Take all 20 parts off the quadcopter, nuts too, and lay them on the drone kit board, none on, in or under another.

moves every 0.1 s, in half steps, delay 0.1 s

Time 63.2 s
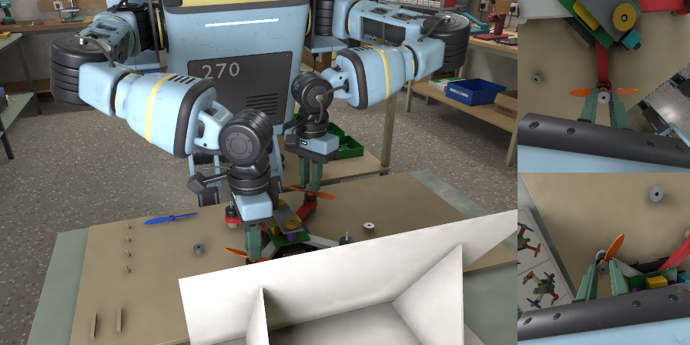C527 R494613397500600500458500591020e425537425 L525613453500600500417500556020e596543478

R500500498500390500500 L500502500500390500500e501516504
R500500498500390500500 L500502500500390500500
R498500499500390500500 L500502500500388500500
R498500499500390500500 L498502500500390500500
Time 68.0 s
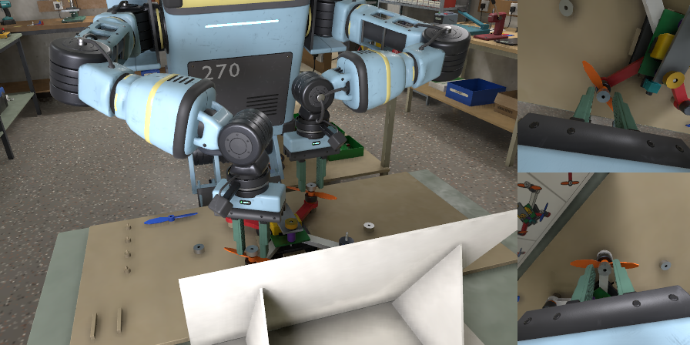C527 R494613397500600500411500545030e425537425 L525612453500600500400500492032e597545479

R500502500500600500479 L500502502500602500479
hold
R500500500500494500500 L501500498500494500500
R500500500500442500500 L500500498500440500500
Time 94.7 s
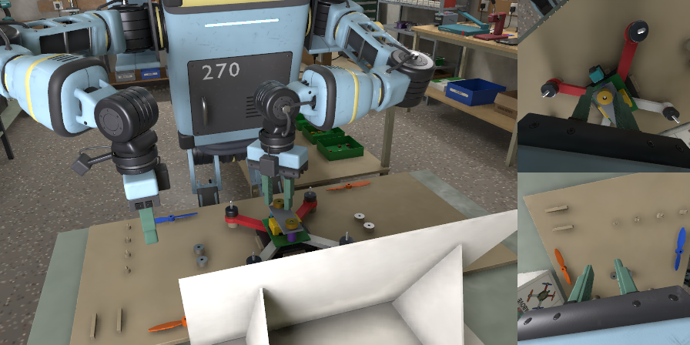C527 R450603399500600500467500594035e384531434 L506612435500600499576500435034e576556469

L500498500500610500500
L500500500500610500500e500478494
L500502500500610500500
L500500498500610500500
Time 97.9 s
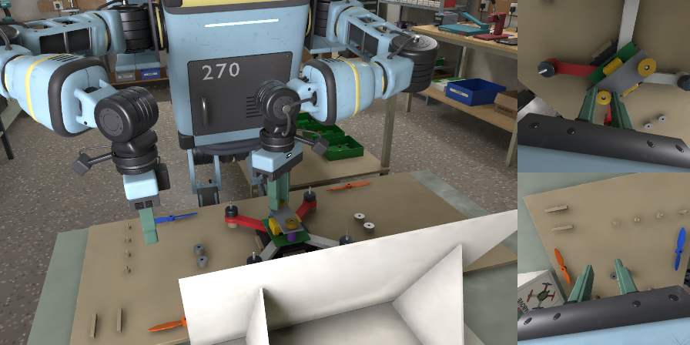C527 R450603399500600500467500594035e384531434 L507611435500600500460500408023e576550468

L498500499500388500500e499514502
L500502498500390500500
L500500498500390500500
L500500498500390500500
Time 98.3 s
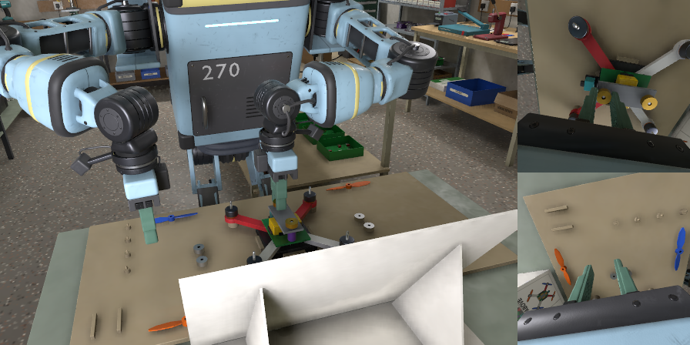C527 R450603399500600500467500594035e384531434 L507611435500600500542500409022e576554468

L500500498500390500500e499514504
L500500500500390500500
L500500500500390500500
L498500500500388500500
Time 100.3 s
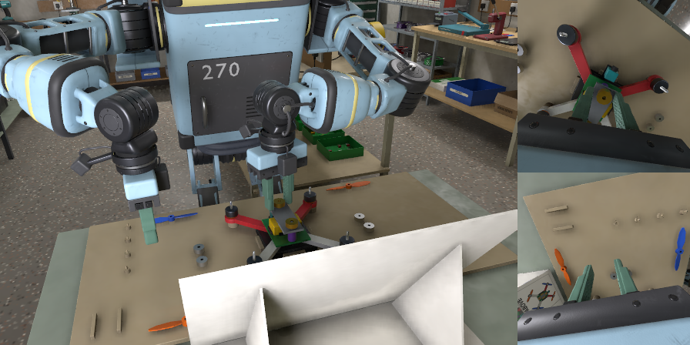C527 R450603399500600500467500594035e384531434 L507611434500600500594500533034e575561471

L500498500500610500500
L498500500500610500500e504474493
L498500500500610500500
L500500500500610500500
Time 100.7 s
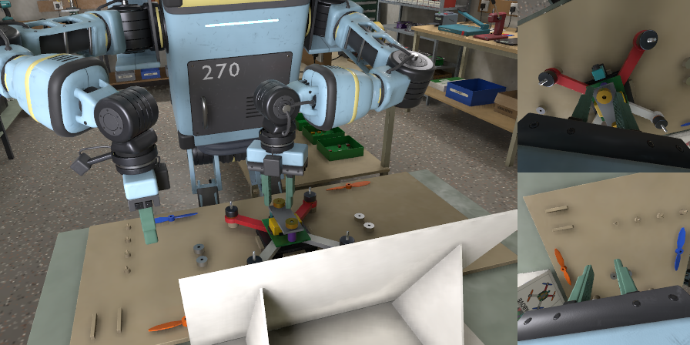C527 R450603399500600500467500594035e384531434 L507611434500600499588500452034e576556469

L500502502500612500500
L502498500500610500500
L500500500500610500500e500476494
L500500500500610500500
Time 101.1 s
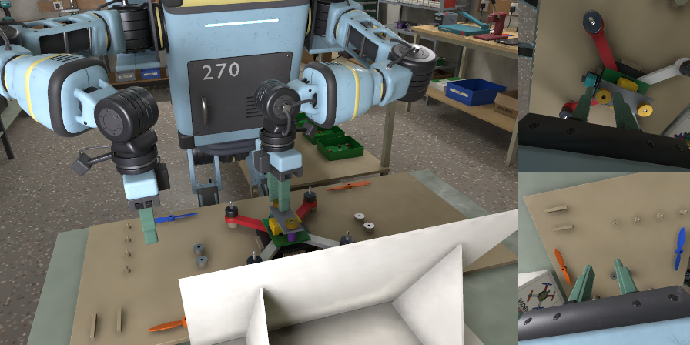C527 R450603399500600500467500594035e384531434 L507611435500600500523500403034e576552468

L498500500500610500500
L498500500500610500500
L500500500500610500500
L500500500500610500500e501480496
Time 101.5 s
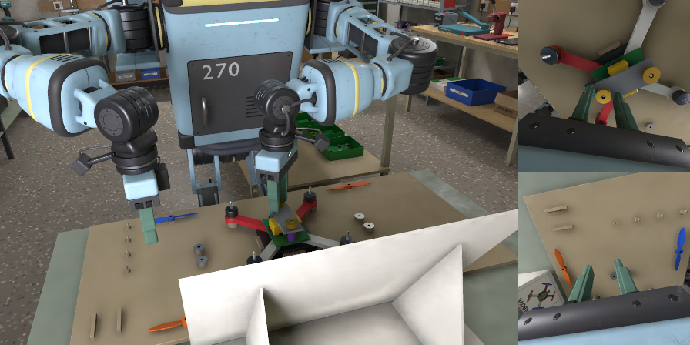C527 R450603399500600500467500594035e384531434 L507611435500600500443500418034e576549467

L500500500500610500500
L500498500498610500500
L500500502500610500500
L500500502500610500500
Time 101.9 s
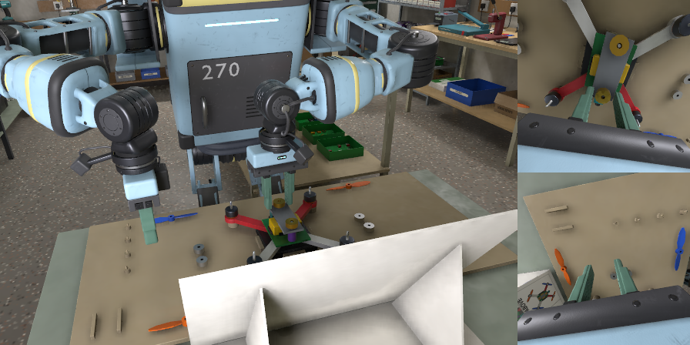C527 R450603399500600500467500594035e384531434 L507611435500600500401500487034e576546467

L500500500500610500500e499482496
L500500498500610500500
L500500498500610500500
L500500500500582500500
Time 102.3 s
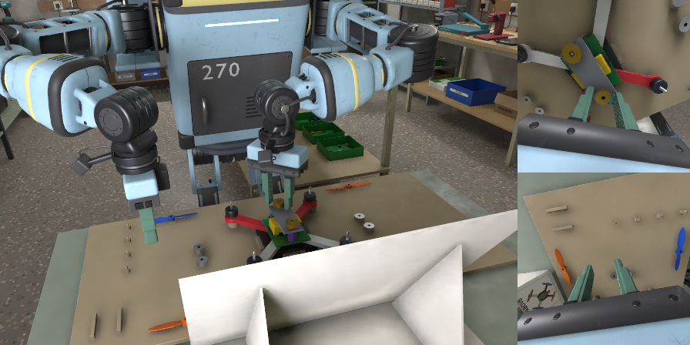C527 R450603399500600500467500594035e384531434 L507611435500600500424500565034e576543466

L500500500500536500500
hold
hold
L500500500500488500479
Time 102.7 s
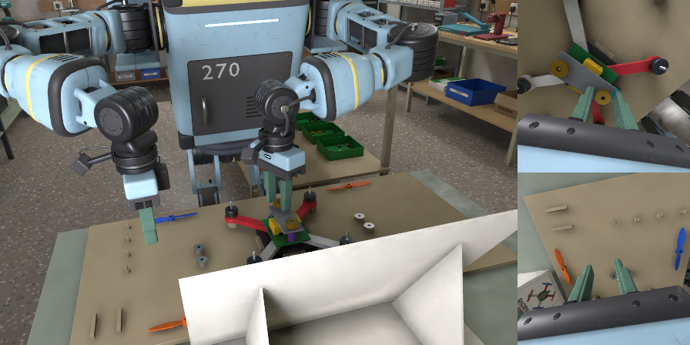C527 R450603399500600500467500594035e384531434 L507611435500600500436500577034e576543466

L500500500500470500500
L500500502500438500500e502500501
L500500502500406500500
L499500502500392500500
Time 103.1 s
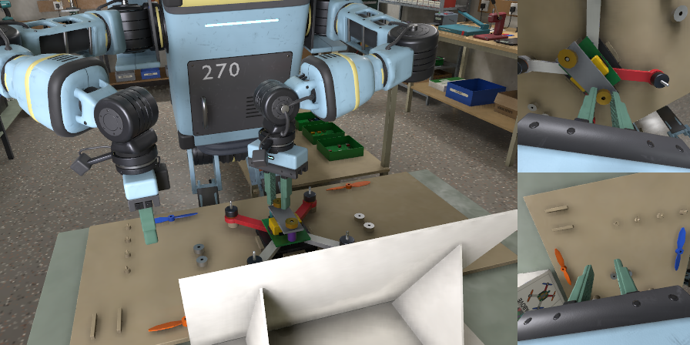C527 R450603399500600500467500594035e384531434 L507611434500600500409500541024e576544466

L499500502500390500500
L499500502500390500500e502510501
L499500502500390500500
L499500502500390500500
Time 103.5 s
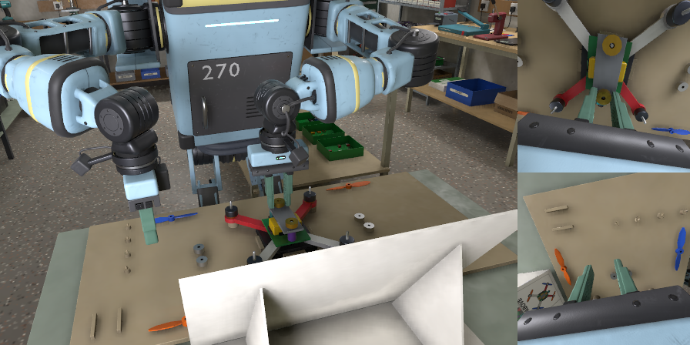C527 R450603399500600500467500594035e384531434 L507611435500600500408500460024e576547467

L499500502500390500500
L499500502500390500500e501512504
L498500500500390500500
L496500501500390500500
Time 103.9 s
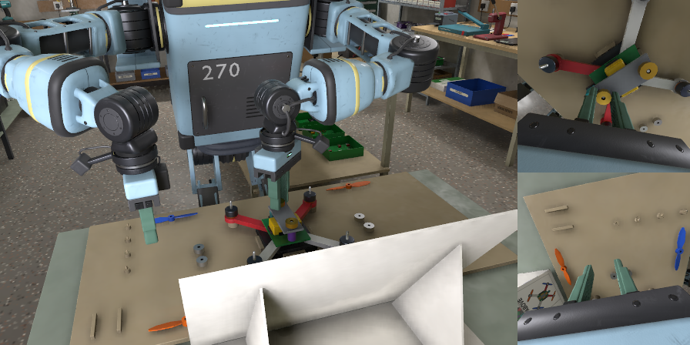C527 R450603399500600500467500594035e384531434 L507611435500600500469500405024e576550467

L496500501500390502500
L496500499500388502500e499514504
L497500497500390500500
L497500497500390500500
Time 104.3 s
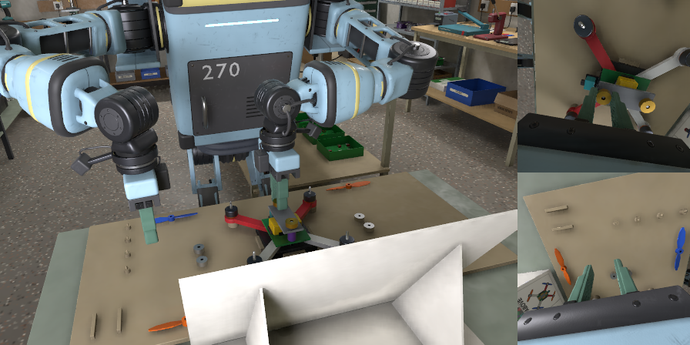C527 R450603399500600500467500594035e384531434 L507611435500600500549500413024e576553468

L497500497498390500500
L497500497498388500500e499518504
L497500497498388500500
L497500497498390500500
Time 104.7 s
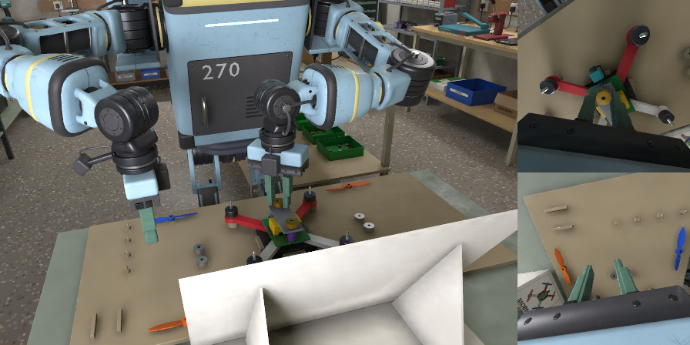C527 R450603399500600500467500594035e384531434 L507611435500600500598500479024e576558469

L499500496498390500500
L499500496498388500500e495520505
L499500496500390500500
L500500498500390500500
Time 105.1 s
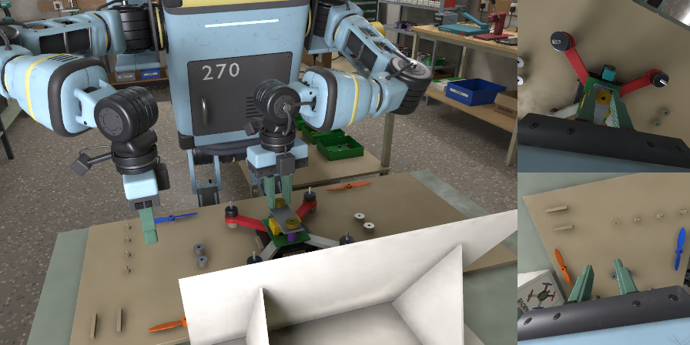C527 R450603399500600500467500594035e384531434 L507611435500600500581500558024e575563471

L500500498500388500500
L501500498500390500500e492522508
L502502500500400500515
L502502500500448498510
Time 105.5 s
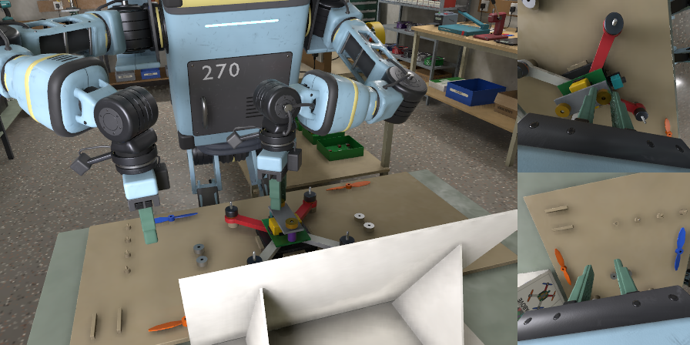C527 R450603399500600500467500594035e384531434 L507611434500600500514500599032e573568473

L500502500500504500500
L500498500500558500500
L500500500500594500500
L498500500500608500500e510470489
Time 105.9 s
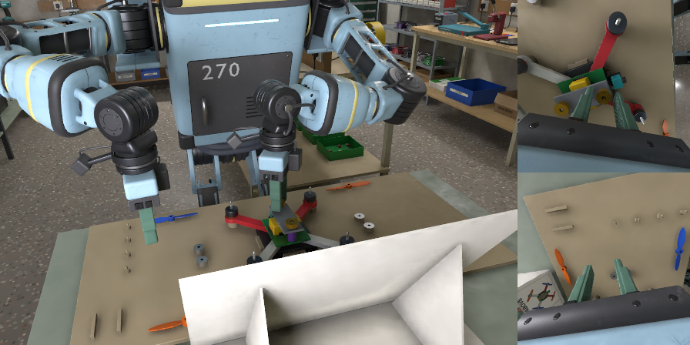C527 R450603399500600500467500594035e384531434 L507611434500600500546500589034e573567472

L500500500500610500500
L502500500500610500500
L502500500500610500500
L500498500500610500500e506472492
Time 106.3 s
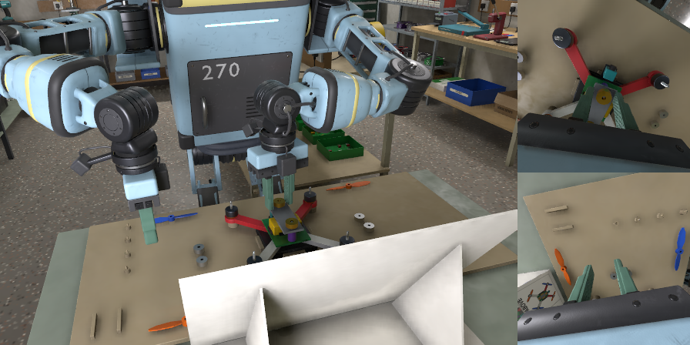C527 R450603399500600500467500594035e384531434 L507611434500600500597500525034e575561471

L500498500500612500500
L500500500500610500500
L500502500500610500500
L500500500500610500500e502476493
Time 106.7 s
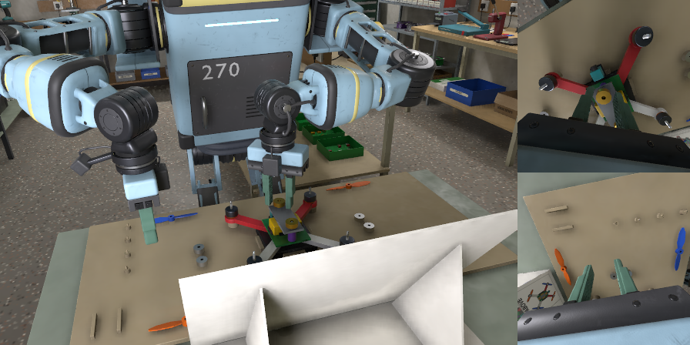C527 R450603399500600500467500594035e384531434 L507611435500600500583500445034e576556469

L500500500500610500500
L500498500500610500500
L500498500500610500500
L498498500500610500500
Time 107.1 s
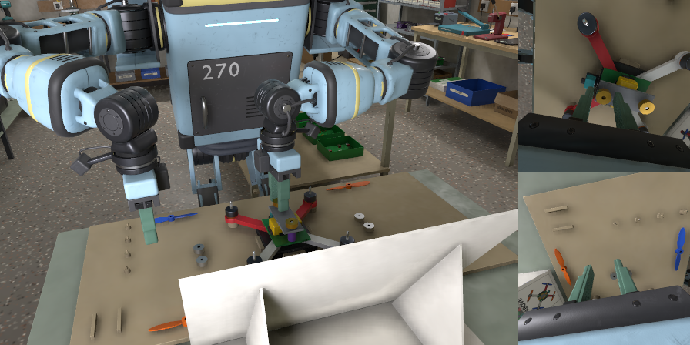C527 R450603399500600500467500594035e384531434 L507611435500600500515500401034e576552468

L498500500500610500500e499478494
L500500500500610500500
L500500500500610500500
L500502500500610500500
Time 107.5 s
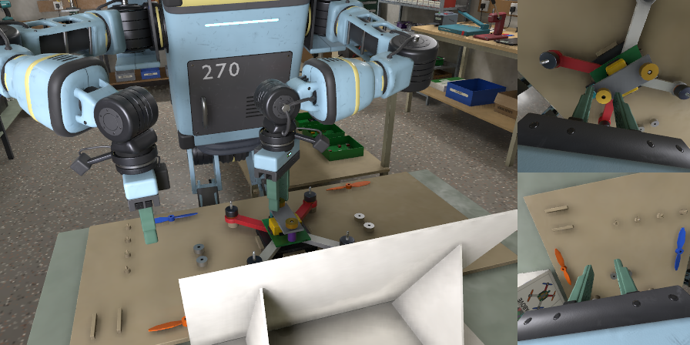C527 R450603399500600500467500594035e384531434 L507611435500600500436500423034e576548467

L500500500498610500500
L498500500498612500500e499482496
L498500500500610500500
L500498500500610500500
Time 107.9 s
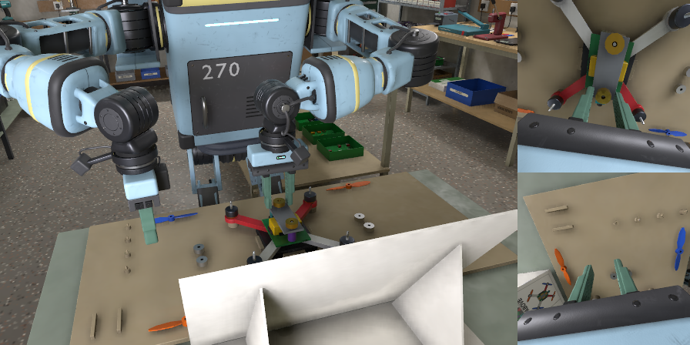C527 R450603399500600500467500594035e384531434 L507611435500600500400500496034e576545466

L500500500500600500479
hold
L500500500500494500500
L498500500500442500500e500502498
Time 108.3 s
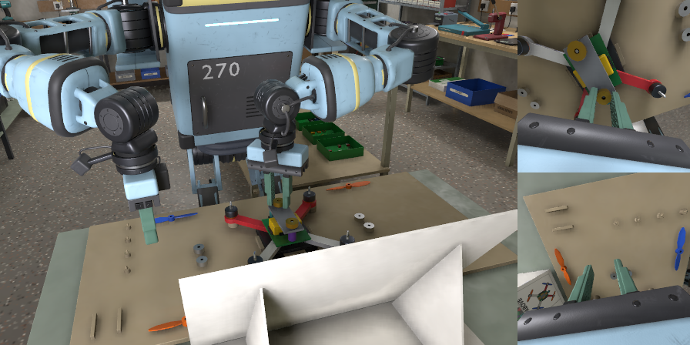C527 R450603399500600500467500594035e384531434 L507611435500600500406500534023e576544466

L498500500500406500500
L498500500500392500500
L498500500500388500500
L498500500500388500500e501510504
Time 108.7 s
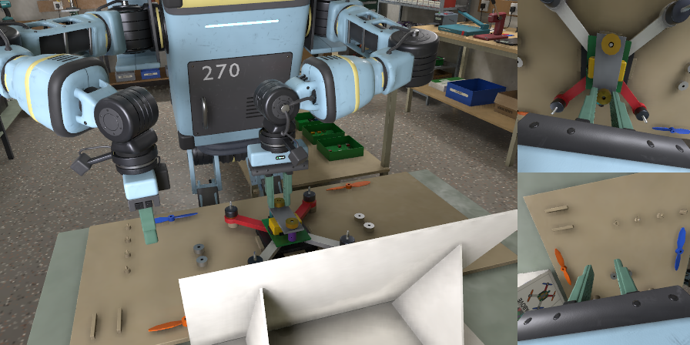C527 R450603399500600500467500594035e384531434 L507611435500600500408500460022e576547467

L498500500500388500500
L498500500500388500500
L496500499500390502500e499514502
L496500499500390502500
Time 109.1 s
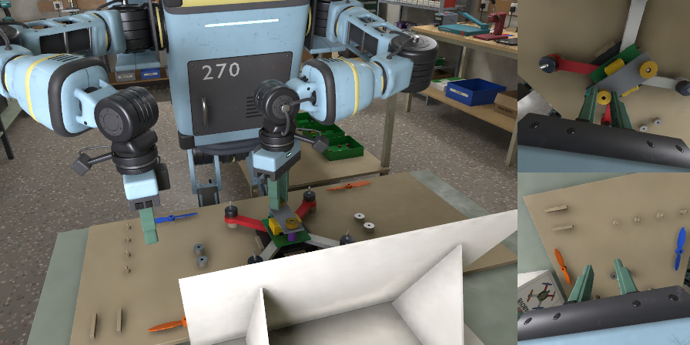C527 R450603399500600500467500594035e384531434 L507611435500600500468500405022e576549467

L496500499500390500500
L498500499500388500500
L497498497498388500500e499514504
L497498497498390500500
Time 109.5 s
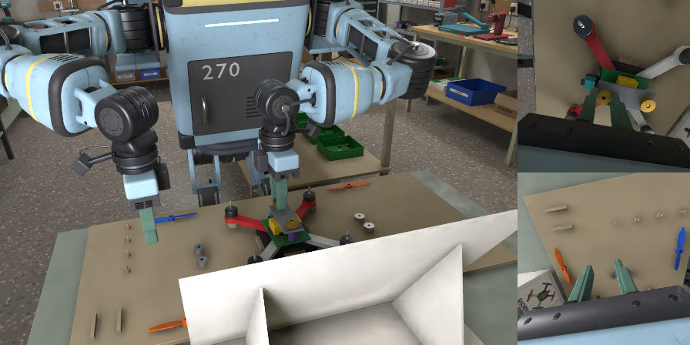C527 R450603399500600500467500594035e384531434 L507611435500600500549500413022e576553468

L497498497499390502500
L497498497499388502500
L497498497498388500500e499516504
L498498499498390500500
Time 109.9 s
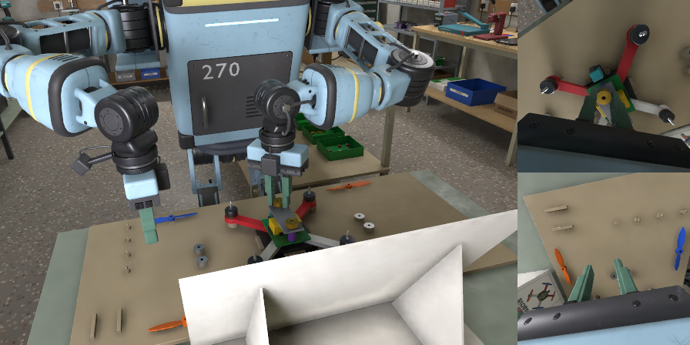C527 R450603399500600500467500594035e384531434 L507611435500600500598500479022e575557469

L500498498498390500500
L500498498500388500500
L500498498500388500500e495520505
L498498499498390500500
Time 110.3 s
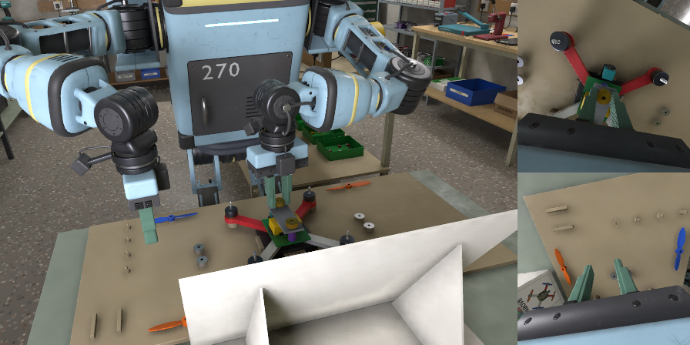C527 R450603399500600500467500594035e384531434 L507611435500600500581500559022e574562471

L498498499498390500500
L500498498500390500500e492522508
L500498498500398500500
L500498498500436500500
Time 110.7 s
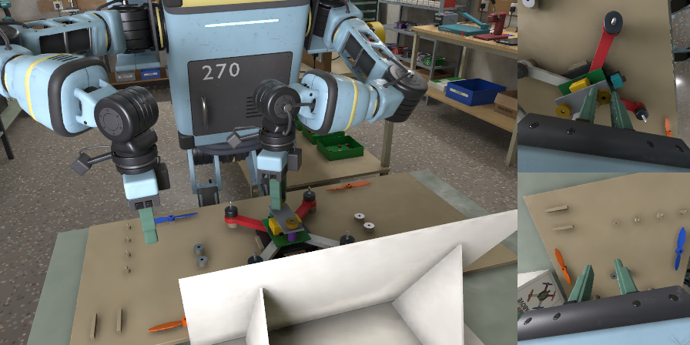C527 R450603399500600500467500594035e384531434 L507611435500600500514500599022e573567473

L500500498500476500500
hold
hold
L500498498500514500514
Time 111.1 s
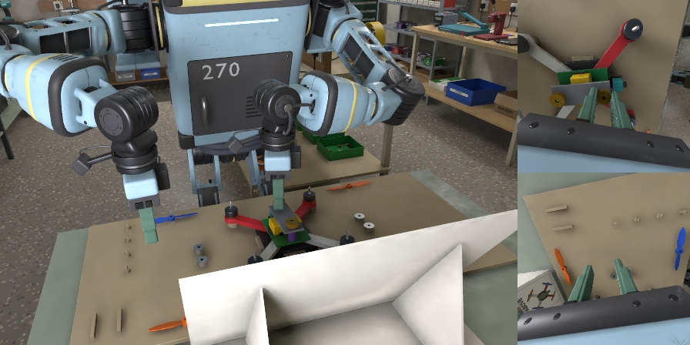C527 R450603399500600500467500594035e384531434 L507611435500600500503500600022e572568473

L500498498500530500512
L500500500500564500500
L502500501500594500500e513474493
L502498501500608500500
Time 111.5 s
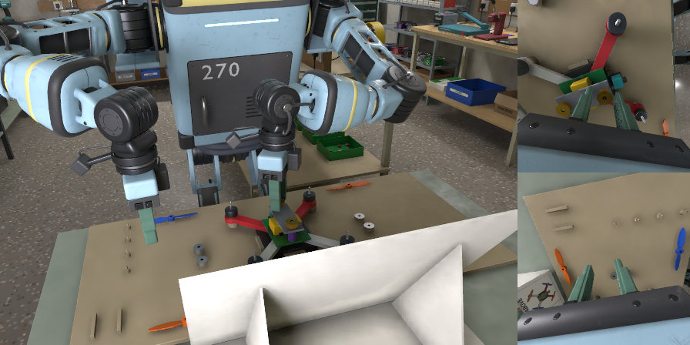C527 R450603399500600500467500594035e384531434 L507611434500600500546500589034e574565472

L502500500500610500500
L500502500500610500500
L500500500500610500500e506474492
L499500502500610500500
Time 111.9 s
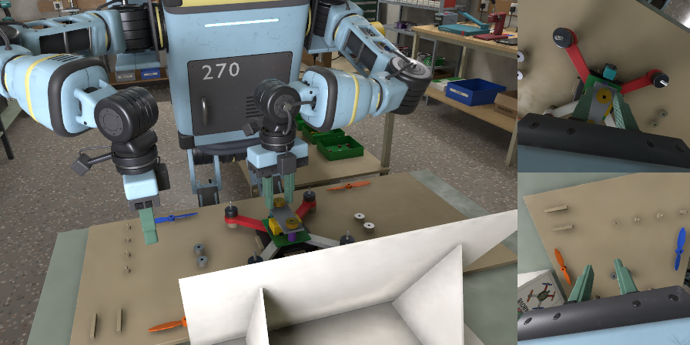C527 R450603399500600500467500594035e384531434 L507611434500600500597500525034e575560470

L498500500500610500500
L498502500500612500500
L500500500500610500500e502476493
L500500500500610500500
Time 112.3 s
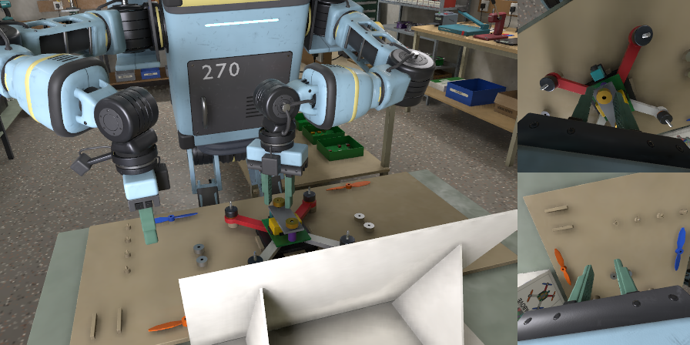C527 R450603399500600500467500594035e384531434 L506611435500600500583500445034e576555469

L502500500500610500500
L500500500500610500500
L500498498500610500500e500478494
L500500500500610500500
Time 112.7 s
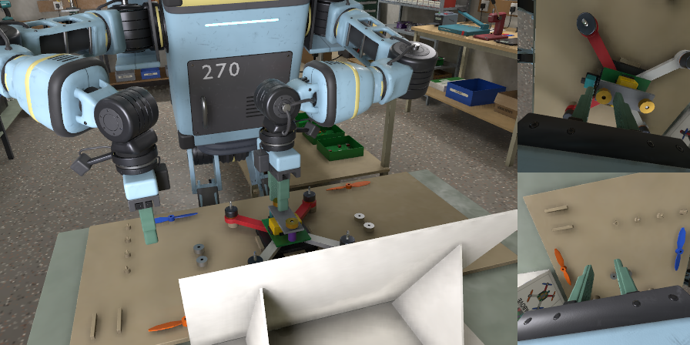C527 R450603399500600500467500594035e384531434 L507611435499600500515500401034e576551468

L500500500500610500500
L500500500500612500500
L498500500500610500500e499482494
L500500500500610500500
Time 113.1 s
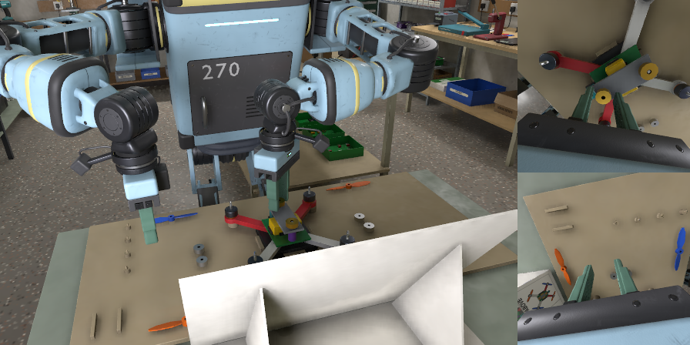C527 R450603399500600500467500594035e384531434 L507611435500600500437500423034e576548467

L500498500498610500500
L500498498498610500500
L500500500500610500500e497482497
L500500500500610500500
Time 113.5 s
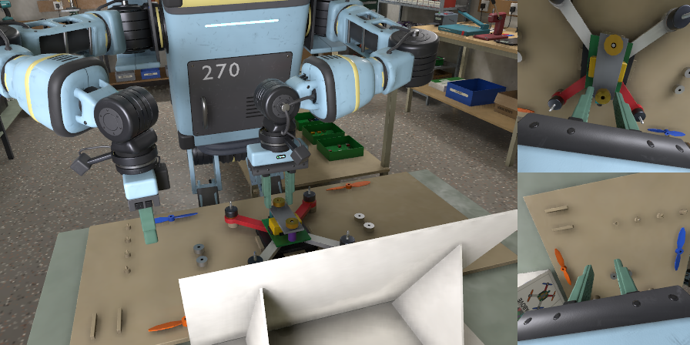C527 R450603399500600500467500594035e384531434 L507611435500600500400500496034e576545466

L500500500500610500500
L500502502500612500500
L500500500500602500479
hold
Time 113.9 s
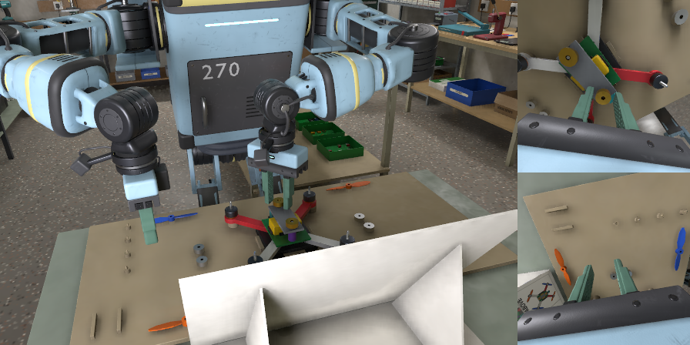C527 R450603399500600500467500594035e384531434 L507611435500600500428500570029e576543466

L500500500500494500500
L500500500500442500500e502500500
L500500500500406500500
L500500500500392500500
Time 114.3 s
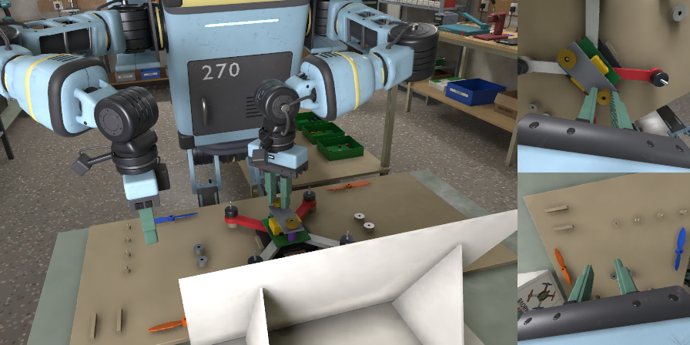C527 R450603399500600500467500594035e384531434 L507611434500600500409500541022e576544466

L500500500500388500500e503510503
L500500500500388500500
L500500500500390500500
L498500500500390500500
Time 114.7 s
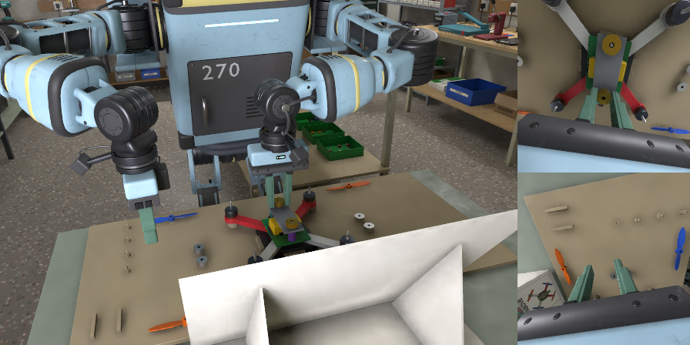C527 R450603399500600500467500594035e384531434 L507611435500600500409500460022e576546467

L498500500500390500500e499508502
L498500500500390500500
L498500500500390500500
L500500500500390500500
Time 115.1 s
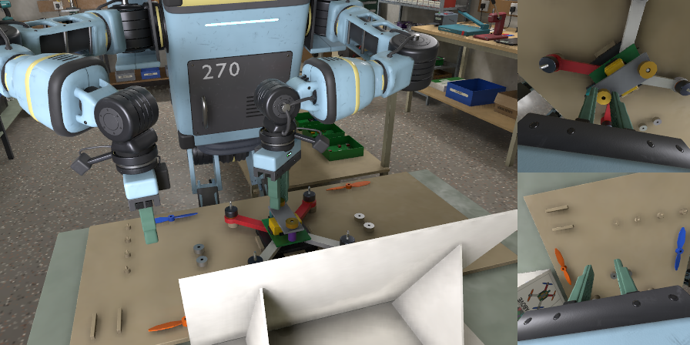C527 R450603399500600500467500594035e384531434 L507611435500600500469500405022e576549467

L500500500500390500500e500514502
L498500499500390500500
L498500499500390500500
L500500498500388500500
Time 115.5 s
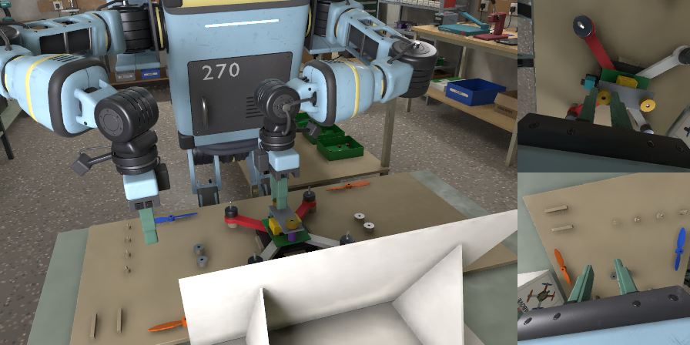C527 R450603399500600500467500594035e384531434 L507611435500600500549500413022e576553468

L500500498500390500500e499514504
L500500498500390500500
L500500498500388500500
L500500498500390500500
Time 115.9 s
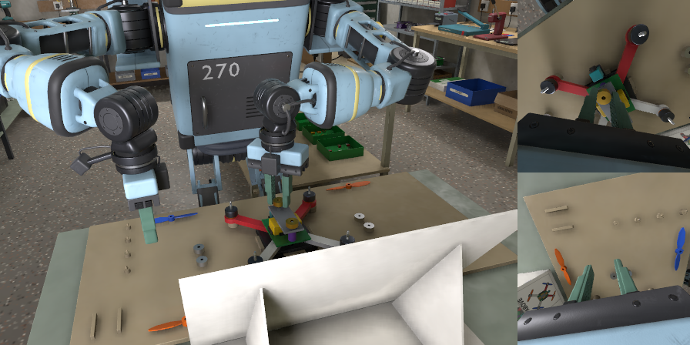C527 R450603399500600500467500594035e384531434 L507611435500600500598500479022e576557469

L500500498500390500500e495518505
L500500498500388500500
L500500498500390500500
L500500498498390500500e496522507
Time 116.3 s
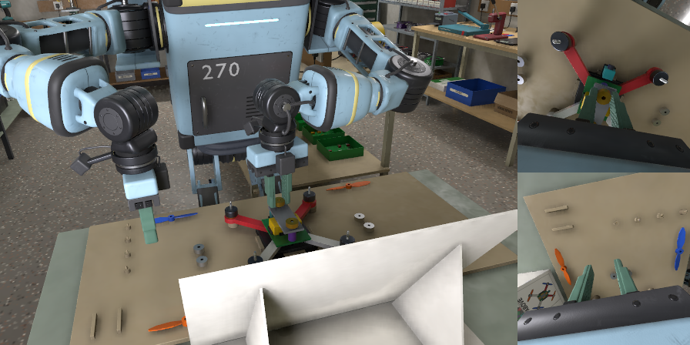C527 R450603399500600500467500594035e384531434 L507611435500600500581500558022e574562471

L500500498498388500500
L500500500500390500500
L500500500500398500500e493522506
L500494500500436500500
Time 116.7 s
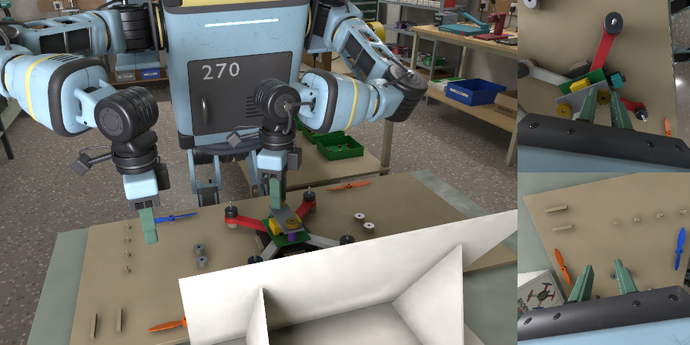C527 R450603399500600500467500594035e384531434 L507611434500600500513500599022e573567472

L500488502500478500500
L500490502
hold
hold
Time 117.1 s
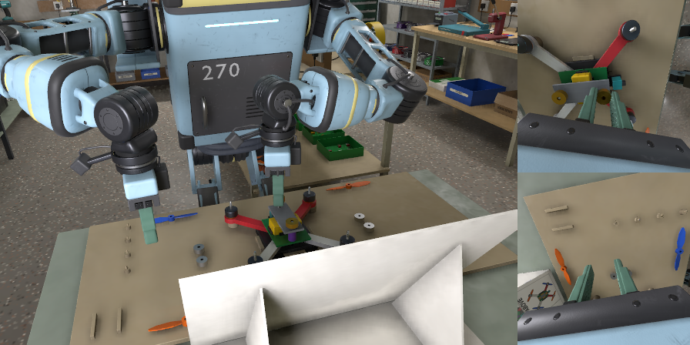C527 R450603399500600500467500594035e384531434 L507609435500600500503500600022e573567472

hold
R520502507 L500484500
R545502513 L504470501500504500500
R577500517 L529472507500526500500
R601498522 L556484519500550500500e556476517
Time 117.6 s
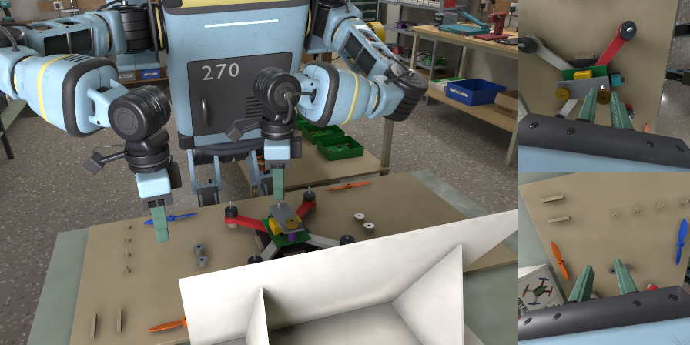C527 R459603401500600500467500594035e390531431 L509604435500600500512500599022e575565472

R615498528 L580490529500570500500e586456528
R620498531 L594494538500584500500e597454541
R617498530 L602500542502590500500e597470558
R617496530 L604506542502590500500e590478568
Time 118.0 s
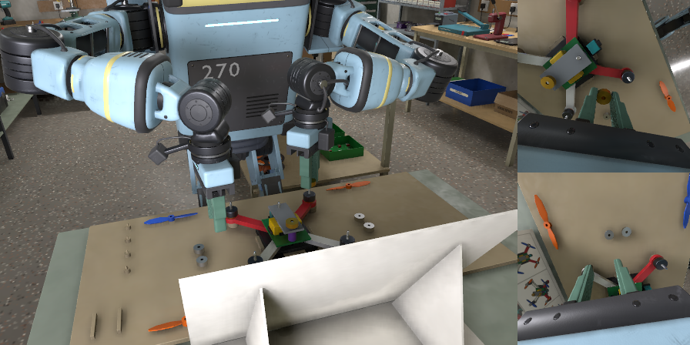C527 R485603408500600500467499594035e412532425 L529603443500600499566501575022e595557481

R618496534 L599516539502586500500
R613496537 L586530536502578500500
R586498528 L554560525500552500500
R553500515 L522584513500524500500
